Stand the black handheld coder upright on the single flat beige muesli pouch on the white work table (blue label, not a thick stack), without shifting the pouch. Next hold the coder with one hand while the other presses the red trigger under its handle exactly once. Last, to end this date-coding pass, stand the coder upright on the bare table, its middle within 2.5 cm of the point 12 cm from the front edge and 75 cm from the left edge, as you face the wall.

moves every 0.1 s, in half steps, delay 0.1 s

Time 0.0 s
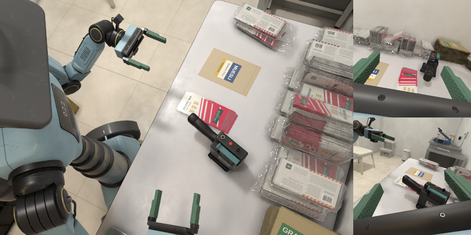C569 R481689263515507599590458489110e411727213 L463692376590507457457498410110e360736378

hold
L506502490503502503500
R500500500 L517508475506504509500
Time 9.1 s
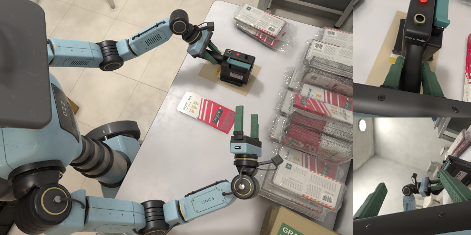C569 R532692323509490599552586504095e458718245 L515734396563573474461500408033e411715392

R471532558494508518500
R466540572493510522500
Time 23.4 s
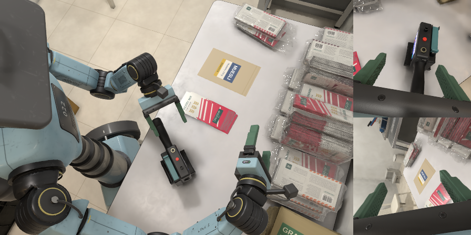C569 R538682296530539587540578452095e466703222 L476706317534565432411500455089e408724367

L522470513493500497500
L512484507
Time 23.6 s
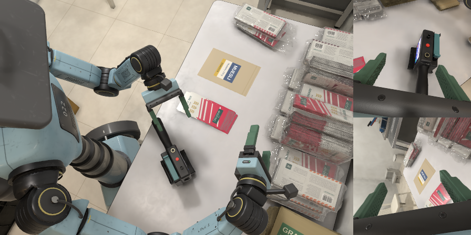C569 R538682296530539587540578452095e466703222 L478702319535563430411500455089e411722367

hold
hold
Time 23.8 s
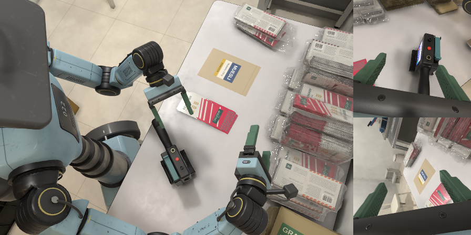C569 R538682296530539587540578452095e466703222 L479700320534562430410499455089e411722367

hold
hold
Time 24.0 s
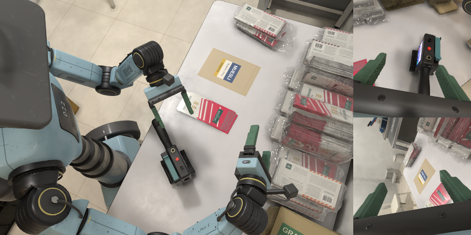C569 R538682296530539587540578452095e466703222 L479700320535562430410499455089e411722367

hold
hold
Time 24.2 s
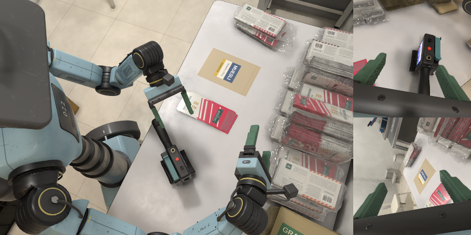C569 R538682296530539587540578452095e466703222 L479700320535562430411499455089e411722367

hold
hold
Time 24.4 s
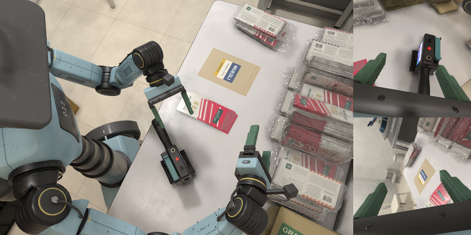C569 R538682296530539587540578452095e466703222 L479700320535562430411499455089e411722367

hold
hold
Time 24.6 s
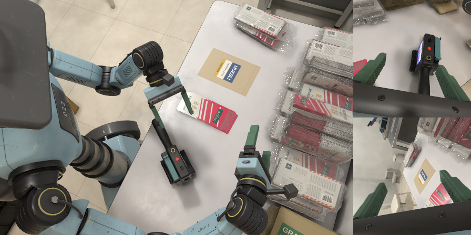C569 R538682296530539587540578452095e466703222 L479700320535562430411499455089e411722367

done
